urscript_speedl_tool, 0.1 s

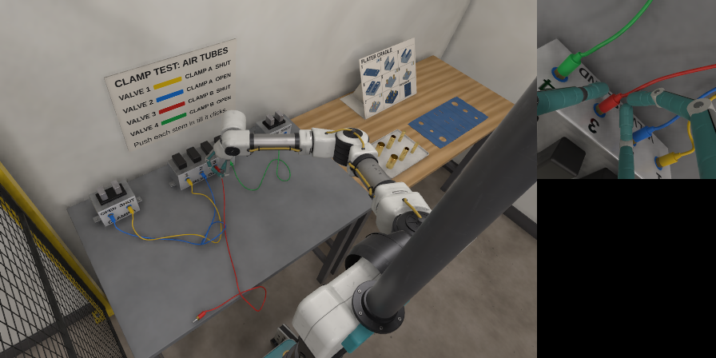R -109 1036 856, -20 97 13, -56 0 -83, 16, tips 0 -29 200, 5 4 199, -7 4 199. Base. Camera 1955, 6 78 63, 100 -8 0

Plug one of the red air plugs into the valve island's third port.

speedl(in_tool([0.006, 0.008, -0.041, 0.00, 0.00, 0.00]), a=5)
rq_move(230)
set_thumb([0.000, 0.000, 0.000])
set_index([0.000, 0.000, 0.000])
set_middle([0.000, 0.000, 0.000])
set_base([0.000, 0.000, 0.00])
